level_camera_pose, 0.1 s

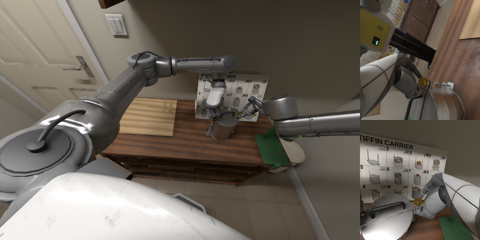R 331 482 432, -30 94 18, 52 1 86, 12, tips 15 30 134, 17 68 135, 7 48 68, -11 46 60. L 179 482 412, 31 93 -19, 53 0 85, 12, tips 15 -31 134, 17 -70 135, 7 -48 68, -12 -47 60. Base. Head 25 51. Camera 659, 0 78 63, 100 0 0
R583621358470594518552501586012t500500500i500500500m500500500r500500500 L545620353531593481553500585012t500500500i500500500m500500500r500500500 B500500500 E500500

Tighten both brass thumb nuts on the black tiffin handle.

R583621358475594523569501572000t500511497i501490497m500499500 L545620353525594476571500571000t500491498i502511497r500501500
